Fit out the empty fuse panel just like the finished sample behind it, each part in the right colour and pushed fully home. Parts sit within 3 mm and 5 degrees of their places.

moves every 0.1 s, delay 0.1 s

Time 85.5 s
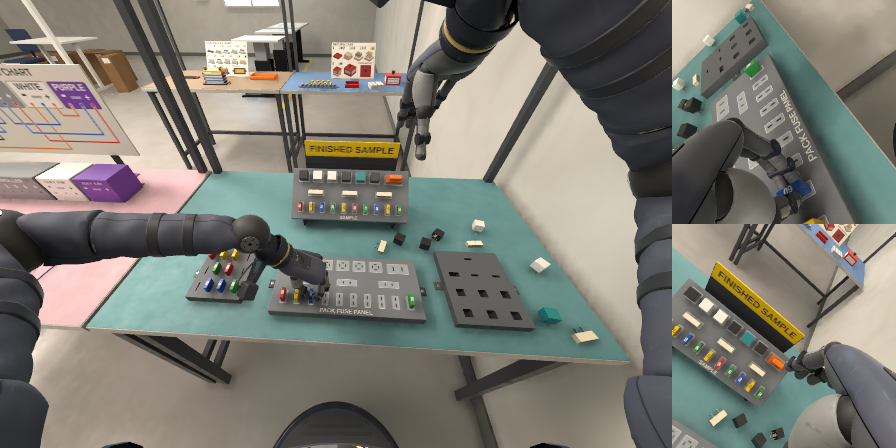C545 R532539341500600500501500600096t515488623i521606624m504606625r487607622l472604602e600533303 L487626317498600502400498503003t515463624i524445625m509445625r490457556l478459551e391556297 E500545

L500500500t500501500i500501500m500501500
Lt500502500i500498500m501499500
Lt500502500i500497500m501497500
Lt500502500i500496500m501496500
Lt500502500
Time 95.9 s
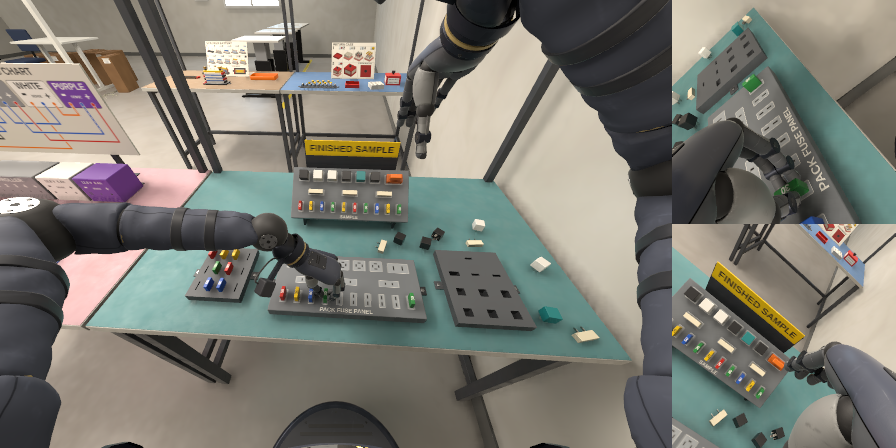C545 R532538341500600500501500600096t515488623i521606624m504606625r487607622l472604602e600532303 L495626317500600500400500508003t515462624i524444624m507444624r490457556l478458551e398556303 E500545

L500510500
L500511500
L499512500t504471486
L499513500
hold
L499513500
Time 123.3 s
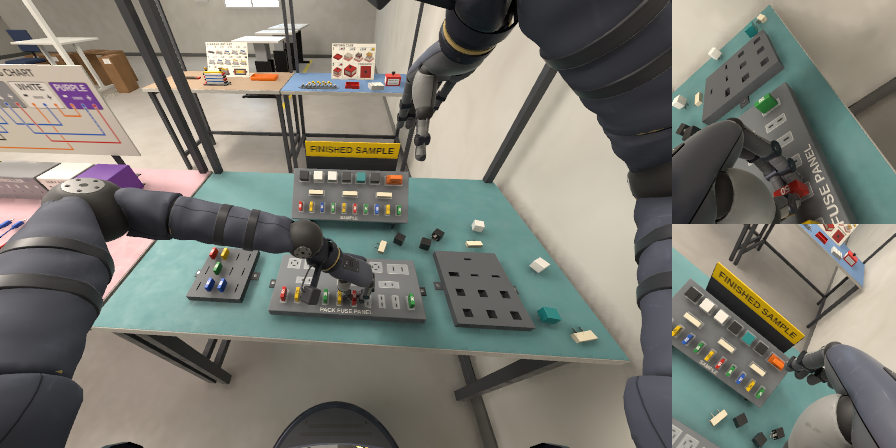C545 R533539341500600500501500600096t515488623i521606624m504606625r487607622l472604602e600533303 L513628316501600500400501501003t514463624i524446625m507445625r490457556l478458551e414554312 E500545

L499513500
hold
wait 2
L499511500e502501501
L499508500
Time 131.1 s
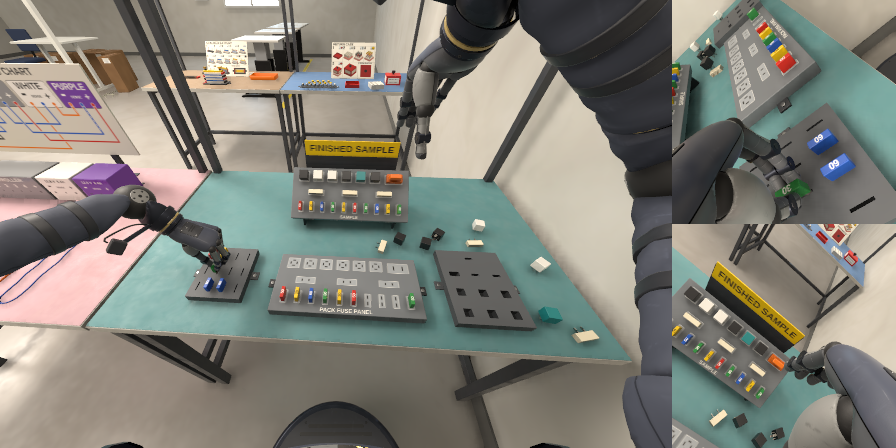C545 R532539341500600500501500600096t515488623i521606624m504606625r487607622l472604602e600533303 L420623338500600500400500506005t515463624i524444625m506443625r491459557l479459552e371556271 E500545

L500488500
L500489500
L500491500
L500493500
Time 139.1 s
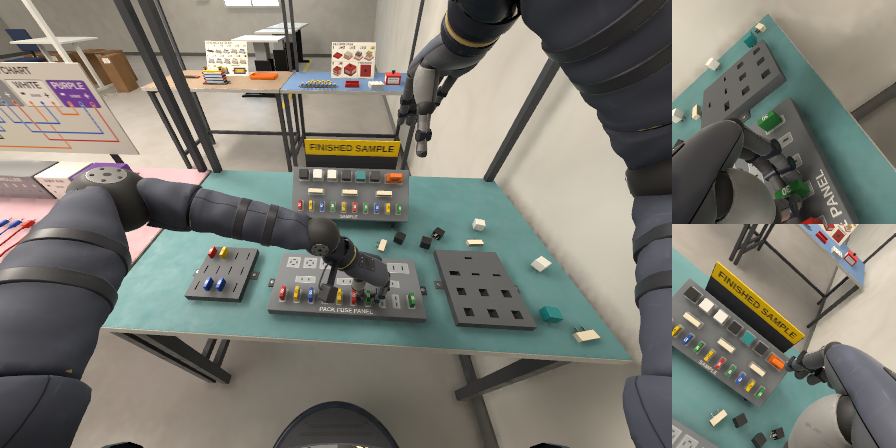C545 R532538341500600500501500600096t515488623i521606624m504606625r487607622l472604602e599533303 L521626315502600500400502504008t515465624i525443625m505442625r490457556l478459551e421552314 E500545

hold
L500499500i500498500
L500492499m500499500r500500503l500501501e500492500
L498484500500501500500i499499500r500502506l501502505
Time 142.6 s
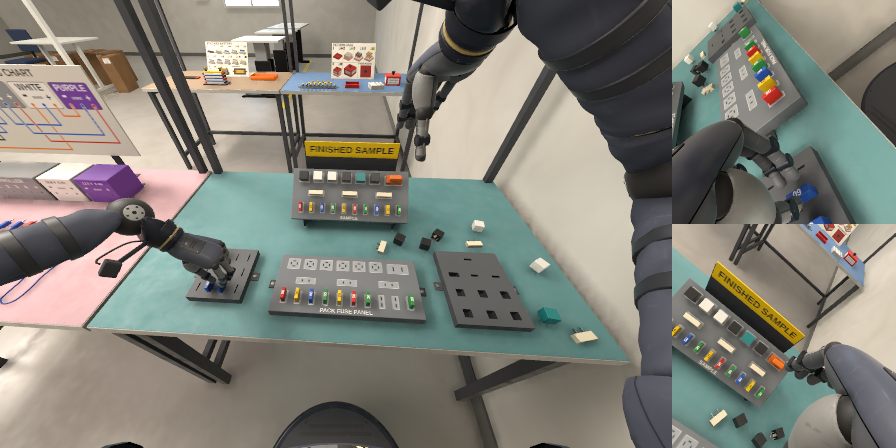C545 R532539341500600500501500600096t515488623i521606624m504606625r487607622l472604602e600534303 L428624325500600500400500506012t515467624i524440625m506439625r490460566l478461559e368556263 E500545

L500508500
L500507500
L500505500
L500503500
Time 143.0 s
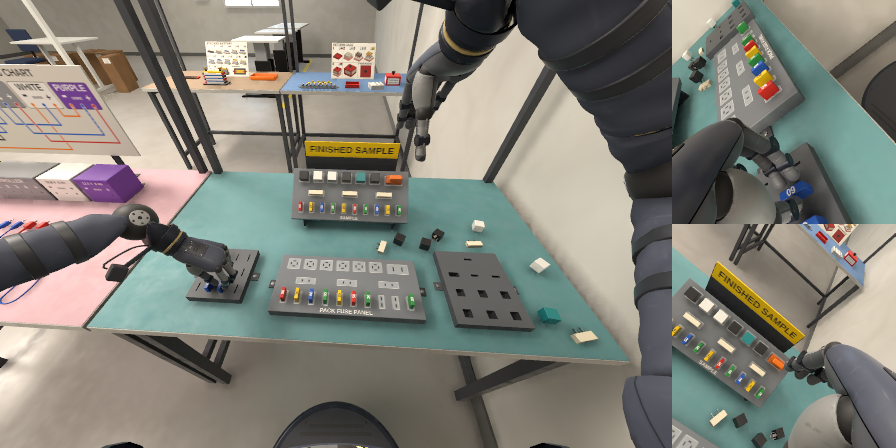C545 R532539341500600500501500600096t515488623i521606624m504606625r487607622l472604602e600534303 L428627325500600500400500505012t515467624i524440625m506439625r490460566l478461559e368556264 E500545

hold
hold
hold
Lt500496500i500505500m500505500
hold
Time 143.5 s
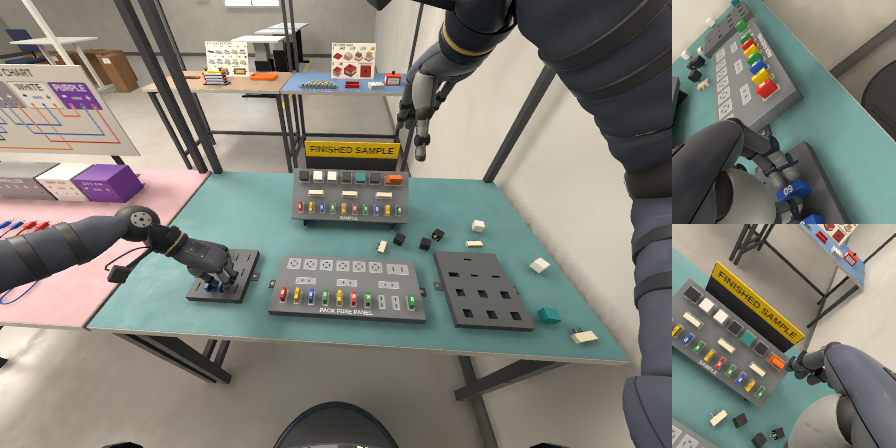C545 R532539341500600500501500600096t515488623i521606624m504606625r487607622l472604602e600534303 L428628325500600500400500505011t515466624i524440626m506440625r490460566l478461559e368556264 E500545

Lt500496500i500505500m500505500
Lt500499500i500501500m500501500
Lt501495498i499502499m500502498r500500499
Lt501490497i499504498m499504498r500500497l501500498
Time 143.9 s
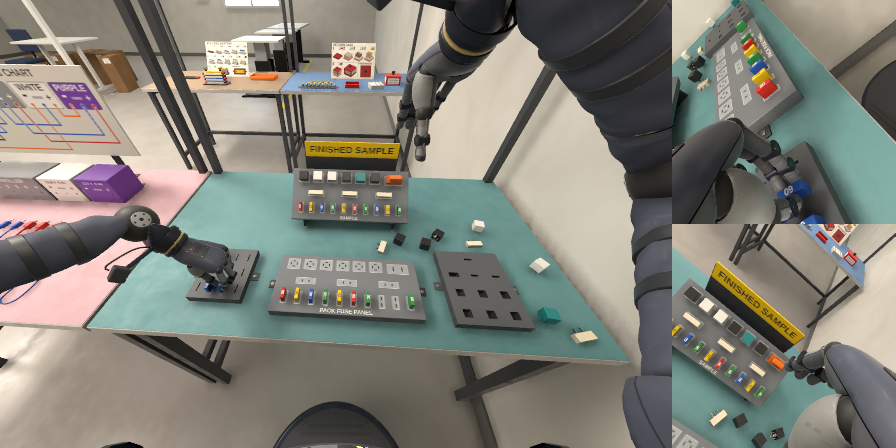C545 R532539341500600500501500600096t515488623i521606624m504606625r487607622l472604602e600534303 L428628325500600500400500505007t515465625i524443626m507443626r490460566l478461559e368556264 E500545

Lt501488496i499506498m499505497
Lr500500497l501500497
Lm500506498r500500497
Ll500500498
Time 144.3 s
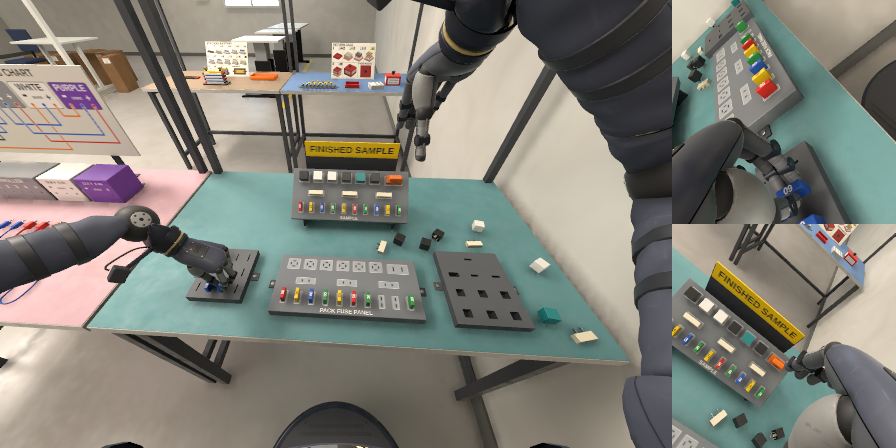C545 R532539341500600500501500600096t515488623i521606624m504606625r487607622l472604602e600534303 L428628325500600500400500505005t515463624i524444626m506443625r490460562l479460556e368556264 E500545

Lr500500497l500500498
hold
Lr500499497l500499498
L500499500
L500497500r500499498l500499498
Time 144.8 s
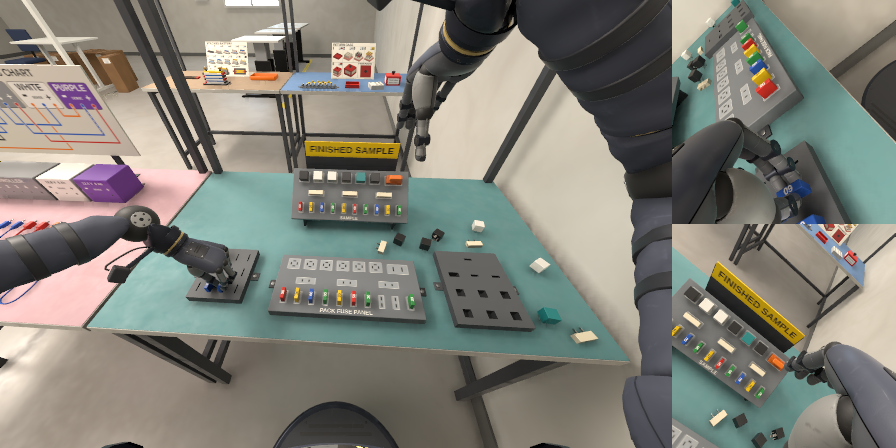C545 R532539341500600500501500600096t515488623i521606624m504606625r487607622l472604602e600534303 L428628325500600500400500505005t515464624i524444626m506444626r490459559l479460554e368556264 E500545

L500493500
L500489499r500499498l500499498
L500487499
L500488500
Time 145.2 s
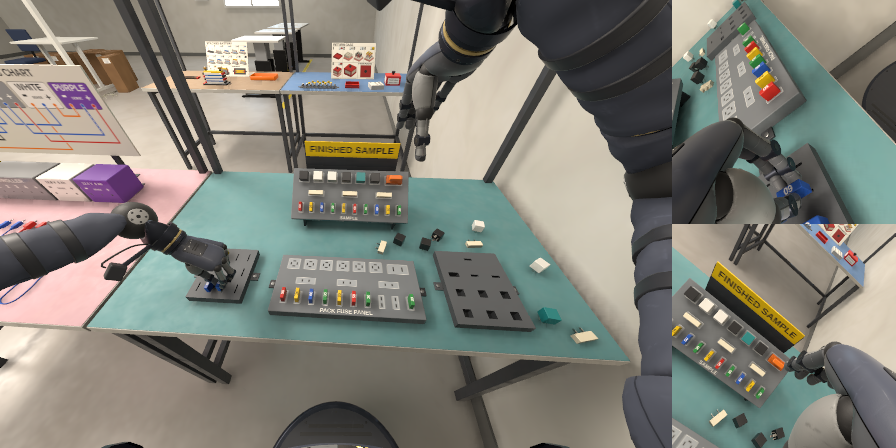C545 R532539341500600500501500600096t515488623i521606624m504606625r487607622l472604602e600534303 L428624325500600500400500505005t515464624i524444626m506444626r490459557l478459552e368556262 E500545

L500488500r499499499
L500489500
L500491500
L500494500
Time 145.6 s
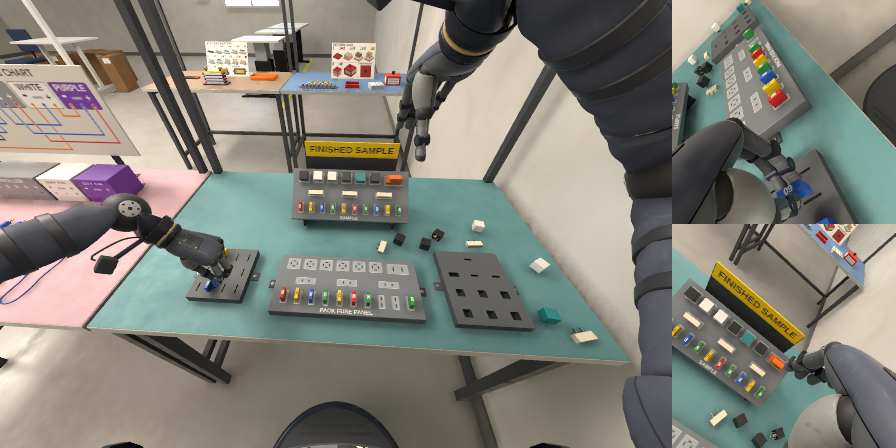C545 R532539341500600500501500600096t515488623i521606624m504606625r487607622l472604602e600534303 L428619325500600501400500505005t515464624i524444626m506444626r490458556l478458551e367555262 E500545

L500496500
hold
hold
hold
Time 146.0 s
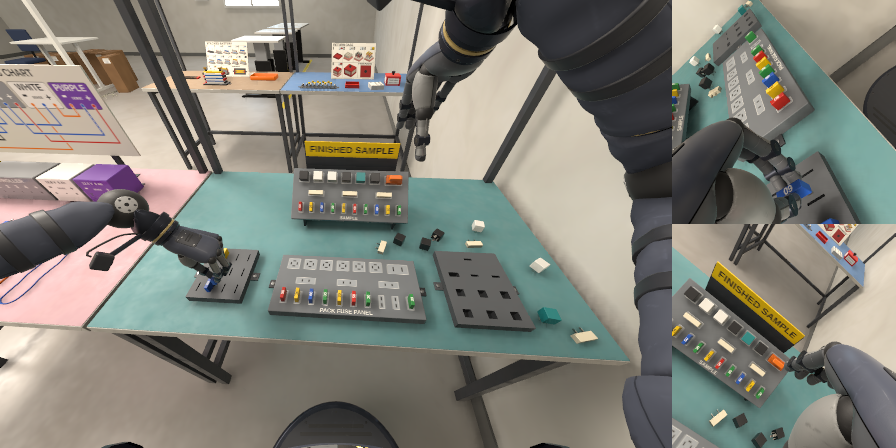C545 R532539341500600500501500600096t515488623i521606624m504606625r487607622l472604602e600534303 L428618325500600500400500505005t515464624i524444626m506444626r490458556l478458551e367554262 E500545

Re500500499 L508499499e501496503
L518498498500499499500
L529495496500498498500
L538494495500498497500
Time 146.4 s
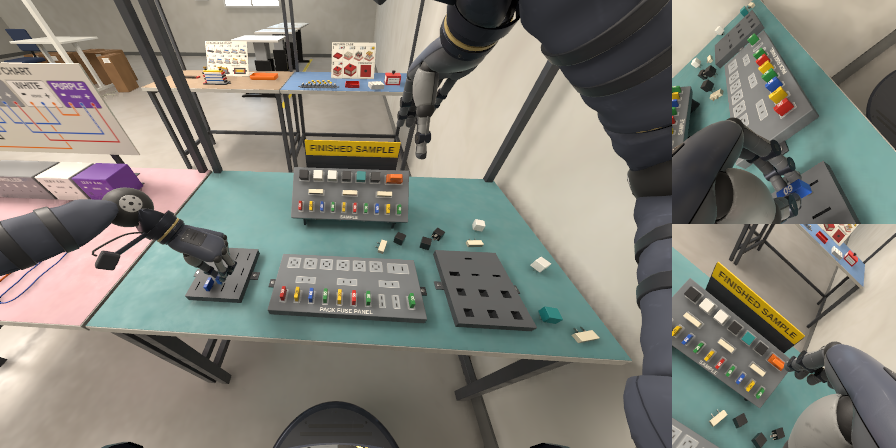C545 R532538341500600500501500600096t515488623i521606624m504606625r487607622l472604602e600533303 L435616324501600500400501504005t515464624i524444626m506444626r490458556l478458551e368553264 E500545

L542496495501498497500
L543499496
L542500496e512496524
L543500496e514494527
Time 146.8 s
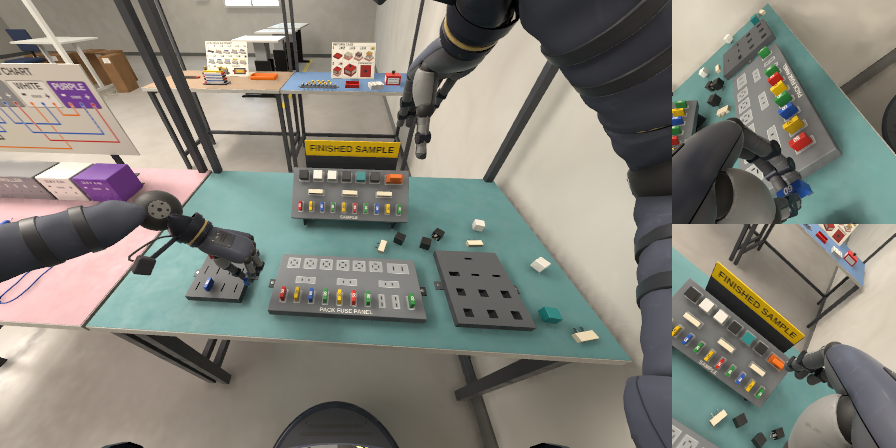C545 R532539341500600500501500600096t515488623i521606624m504606625r487607622l472604602e600533303 L454615322504600501400504502005t515464624i524444626m506444626r490458556l478458551e372552272 E500545

L543500496e516496528
L543500496e518498528
L542500496e521496529
L542501495e522495529
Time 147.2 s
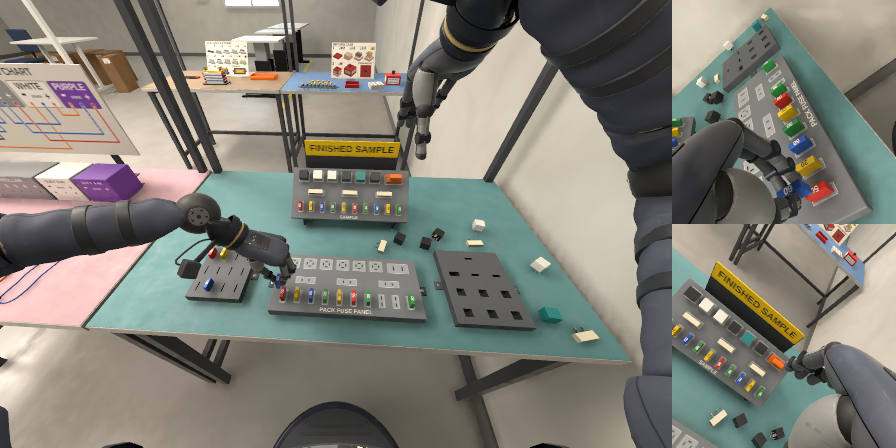C545 R533538341500600500501500600096t515488623i521606624m504606625r487607622l472604602e600532303 L472614320504600501400504502005t515464624i524444626m506444626r490458556l478458551e380549285 E500545

L542500496e525494529
L543500495e528494529
L543499496e530494528
L543498496e533493527
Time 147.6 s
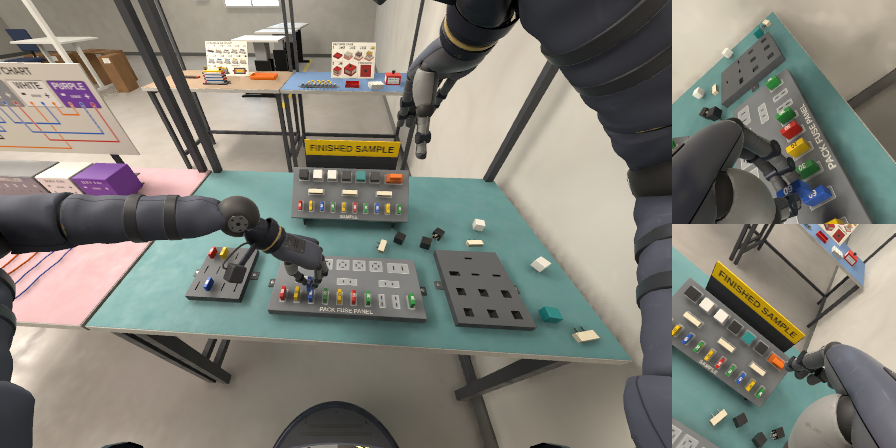C545 R532539341500600500501500600096t515488623i521606624m504606625r487607622l472604602e600533303 L488615319504600501400504502005t515464624i524444626m506444626r490458556l478458551e389548295 E500545

L542501496e534495525
L541500496e536495523
L542500496e537495521
L542500496e539496519
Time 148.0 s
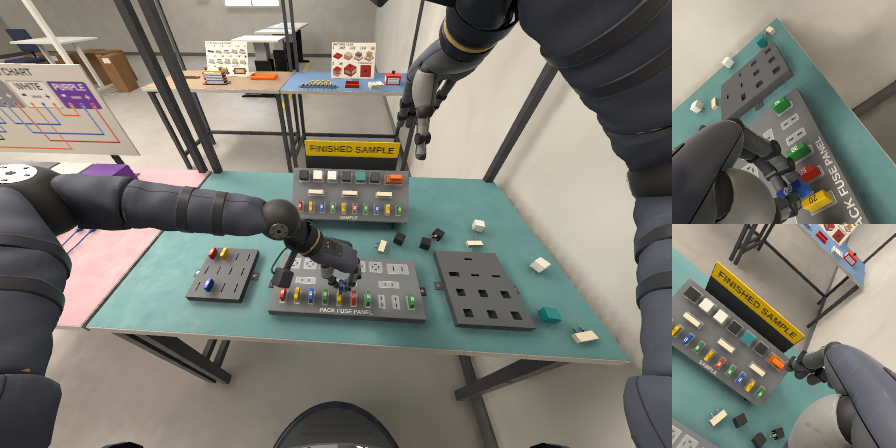C545 R532539341500600500501500600096t515488623i521606624m504606625r487607622l472604602e600533303 L507616317504600501400504502005t515464624i524444626m506444626r490458556l478458551e404546306 E500545

L542501495e539497516
L541502496e539498514
L535508496e535503511
L528513497e528507508
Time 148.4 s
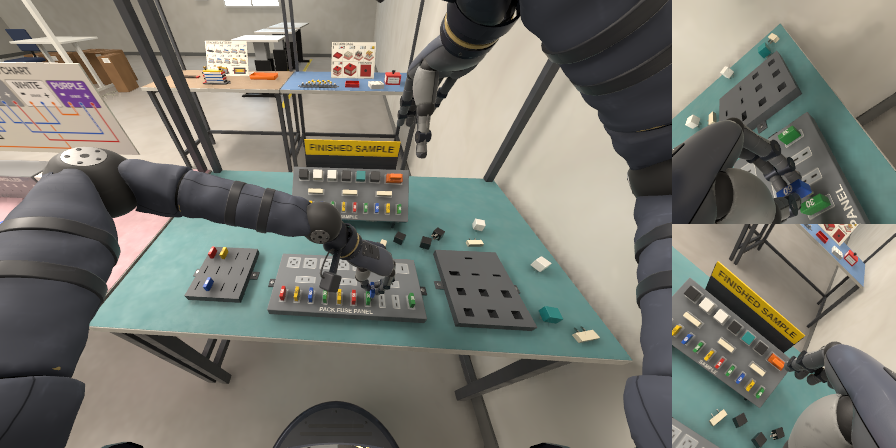C545 R532538341500600500501500600096t515488623i521606624m504606625r487607622l472604602e600532303 L526617315504600501400504502005t515464624i524444626m506444626r490458556l478458551e425544315 E500545

L515516498e517509505
L504513500e506507502
L499508500
hold
